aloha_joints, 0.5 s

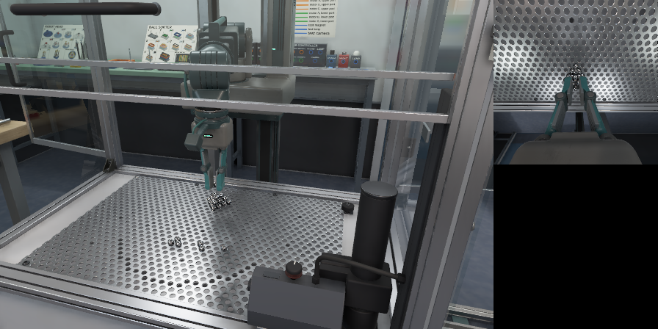R joints -16 88 61 61 0 -89 14, 608 164 62, 0 0 -100, 5 -100 0, 11. Torso joints 614. Camera 1221 408 382, -88 -25 -39, -27 96 0
[-0.286, 1.543, 0.061, 0.061, -0.001, -1.546, 0.240, 0.11, 0.614]

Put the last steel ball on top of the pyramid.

[-0.286, 1.526, 0.061, 0.061, 0.002, -1.530, 0.240, 0.09, 0.614]
